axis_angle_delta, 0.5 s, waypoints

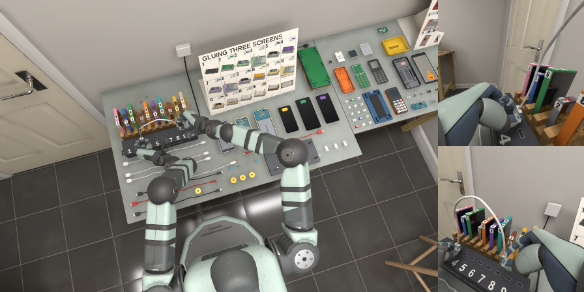R 625 37 157, 0 64 -77, 100 0 0, 1, tips 12 30 104, 13 51 105, 6 37 55, -8 35 49. L 629 203 85, 86 5 -50, 3 -100 -5, 4, tips 12 -28 104, 13 -51 105, 6 -38 53, -8 -36 47. Base. Camera 219 14 1253, 25 -9 -96, -28 -96 2

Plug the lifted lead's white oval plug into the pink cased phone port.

right position: 0.0 0.0 0.0; gripper: 0.0; thumb: 0.1 0.5 -0.1; index: 0.0 -0.6 -0.2; middle: 0.0 0.0 0.0; ring: 0.0 0.0 0.0
left position: -0.1 -0.1 -0.4; rotation: -0.50 0.83 -0.23 0.2; gripper: 0.0; thumb: 0.4 -1.9 -0.7; index: 0.3 2.0 -0.8; middle: 0.0 0.0 -0.1; ring: 0.0 0.0 0.0
base: 0.0 0.0 0.0
